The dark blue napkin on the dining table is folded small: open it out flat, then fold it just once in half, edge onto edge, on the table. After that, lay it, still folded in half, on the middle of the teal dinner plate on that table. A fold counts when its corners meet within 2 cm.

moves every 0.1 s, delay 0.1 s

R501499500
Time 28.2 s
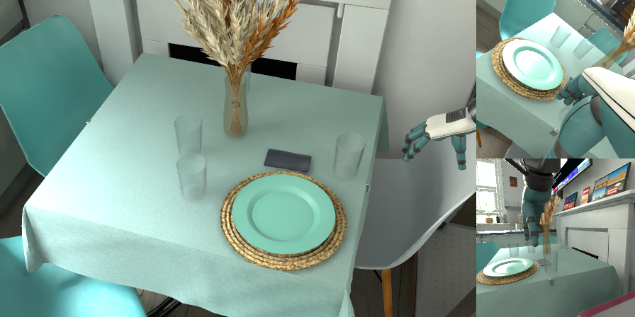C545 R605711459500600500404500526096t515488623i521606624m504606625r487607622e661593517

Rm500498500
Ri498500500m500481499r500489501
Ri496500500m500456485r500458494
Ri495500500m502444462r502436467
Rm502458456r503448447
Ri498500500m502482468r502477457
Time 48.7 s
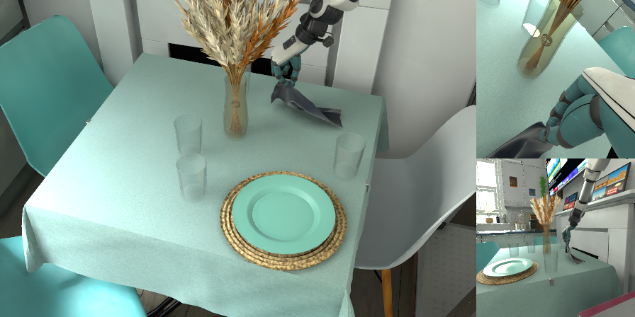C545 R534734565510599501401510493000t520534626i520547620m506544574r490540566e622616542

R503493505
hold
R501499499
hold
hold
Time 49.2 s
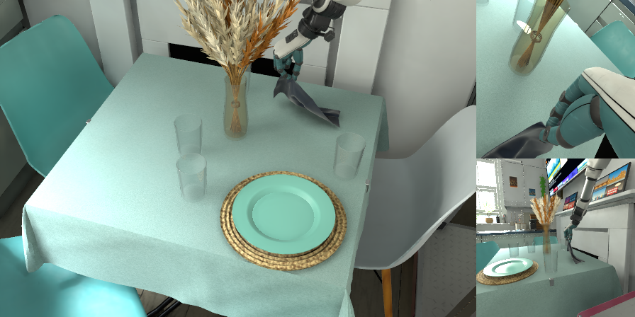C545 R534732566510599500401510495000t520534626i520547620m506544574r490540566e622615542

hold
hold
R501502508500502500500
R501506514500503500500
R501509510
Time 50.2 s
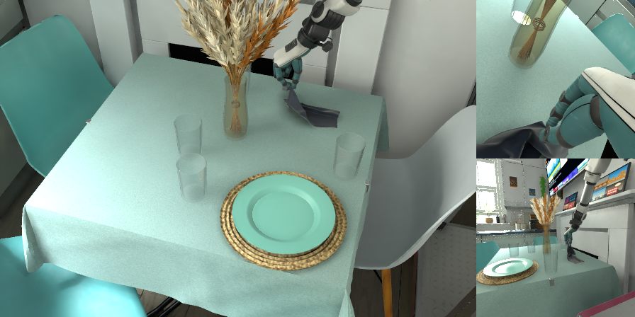C545 R534741564511599500401511498000t520534626i520547620m506544574r490540566e619619543

R498508475
R498508476500498500500e496505497
R497507478
R498506482500499500500
R499503488
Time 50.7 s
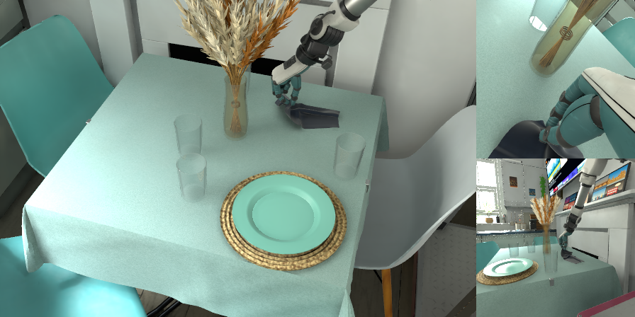C545 R533746552511599501401511496000t520534626i520547620m506544574r490540566e617621539

hold
hold
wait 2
R497502493500496500500
R492506486500492500500
R490509482500489500500
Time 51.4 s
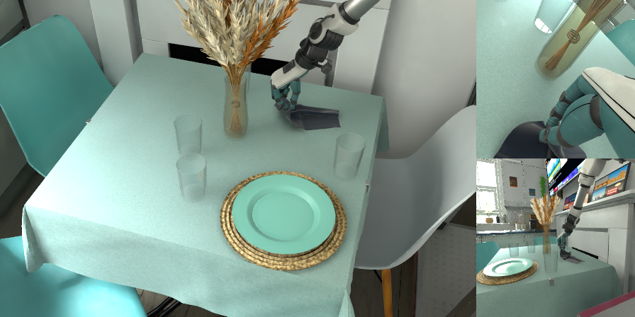C545 R532747549511599501401511492000t520534626i520547620m506544574r490540566e615623539

R489510483500489501500
R489511488500488501500
R489512494499487501500
R491512497499488502500
R494512500499491502500e492514522
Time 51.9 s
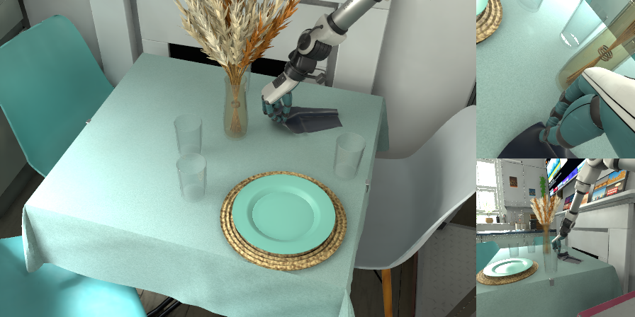C545 R525755543509600503406509468000t520534626i520547620m506544574r490540566e609630544

R497510500499494502500e495511521
R500509500499496502500e496509518
R501505500500498501500e498506511
Re499503504
hold
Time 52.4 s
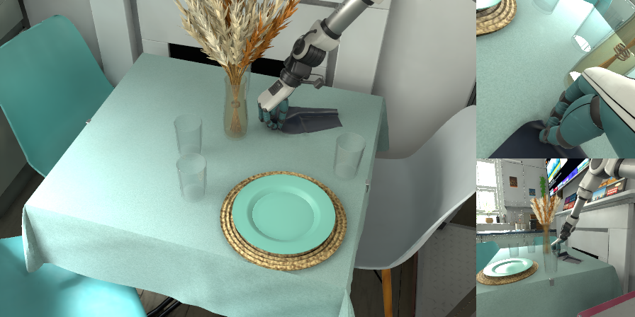C545 R524759543507600503408507462000t520534626i520547620m506544574r490540566e608634551

hold
Ri501510505
Ri500512504
Ri500514505
Ri499512502
Ri500513502
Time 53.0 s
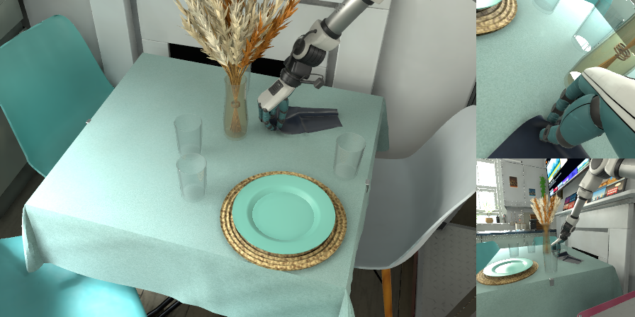C545 R524759543507600503408507462000t521537626i520559625m506544574r490540566e608634551

Ri500513502
Ri500515502
Ri500517502
Ri500517502
Ri500517502
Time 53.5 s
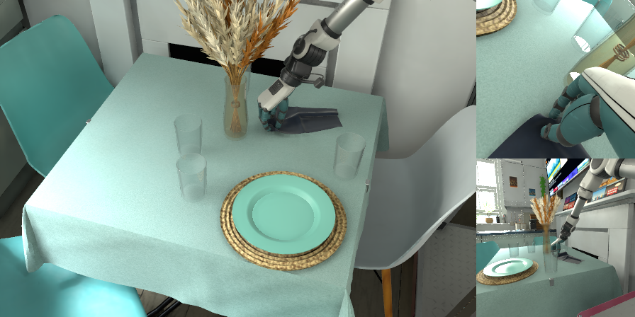C545 R524758543506600502408507461003t521539625i520569626m506544574r490540566e608633551

Ri500517501
Ri501518501
Ri501517500
R501499499i502517500
R501492498i502516499
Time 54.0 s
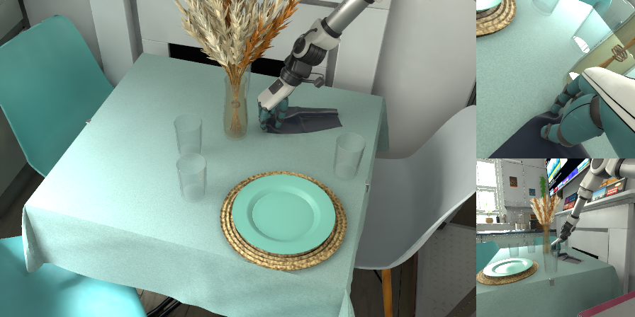C545 R524758544506600502408506461011t521539625i521585627m506544574r490540566e608633552

R502483499i501512498
R506477500i500502499
R512477501501499499500i499497500
R520478503501498498500i499495500
R523478504501498498500i499496500
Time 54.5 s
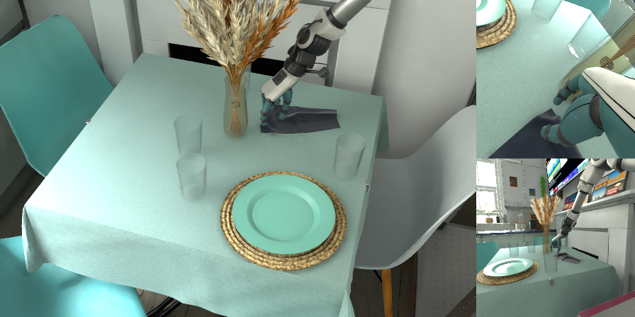C545 R529748544508600504409508460014t521539625i521592626m506544574r490540566e614625547

R520482503501498498500
R514488502i500499500
R507494501500499499500
hold
R501499499
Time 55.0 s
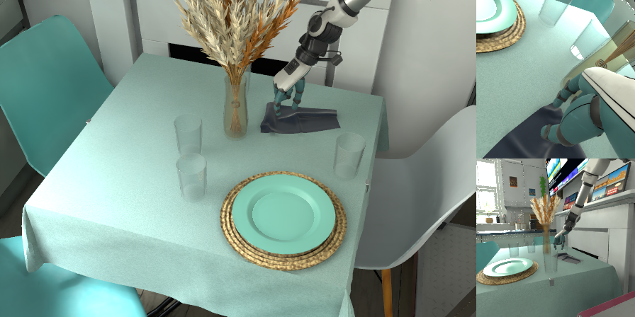C545 R535743546509599504410510458013t521539625i521590625m506544574r490540566e618619546

hold
R503499500500498500500
R509500503499491501500
R515500506499485501500e504500526
R517500508498482501500e504501526
R517501507498481501500e503502521
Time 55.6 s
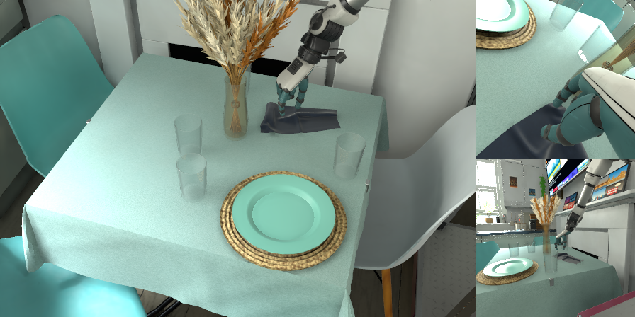C545 R539743547508600505417509445013t521539625i521590625m506544574r490540566e620619554

R517502507498482501500e502503519
R517501507498483501500e501503517
R517501507498482500500e501504515
R518501507499481500500
R517502507499482501500
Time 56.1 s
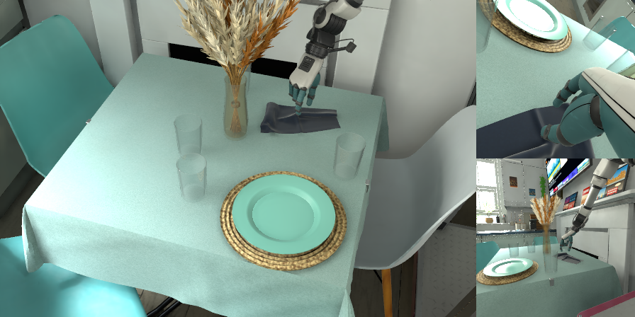C545 R548745552505600504441506419013t521539625i521590625m506544574r490540566e621620563

R516501507498483501500
R517501507498482500500
R517501507498482501500
R517501507499482501500
R517501507499482500500
